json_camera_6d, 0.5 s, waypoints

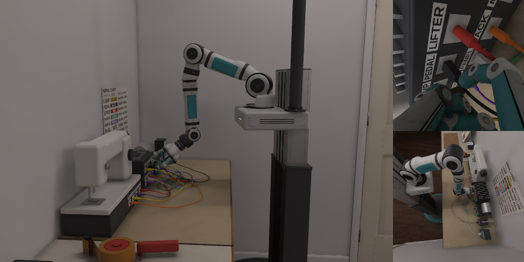R -210 180 1773, -76 64 -8, 57 61 -54, 29, tips 0 25 111, 14 -4 136, -15 -18 77, -11 15 137, -27 -9 146. Base. Camera 561, 0 -99 -15
{"arm": {"position": [-0.210, 0.180, 1.773], "rotation": [0.303, 0.457, 0.837, 0.572, 0.615, -0.543], "gripper": 0.029, "thumb": [0.000, 0.025, 0.111], "index": [0.014, -0.004, 0.136], "middle": [-0.015, -0.018, 0.077], "ring": [-0.011, 0.015, 0.137], "little": [-0.027, -0.009, 0.146]}, "base": [0.000, 0.000, 0.000]}

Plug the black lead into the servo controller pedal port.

{"arm": {"position": [-0.177, 0.149, 1.763], "rotation": [0.473, 0.441, 0.763, 0.407, 0.659, -0.633], "gripper": 0.034, "thumb": [0.000, 0.028, 0.107], "index": [0.019, -0.006, 0.140], "middle": [-0.014, -0.019, 0.080], "ring": [-0.013, 0.018, 0.140], "little": [-0.027, -0.009, 0.146]}, "base": [0.000, 0.000, 0.000]}
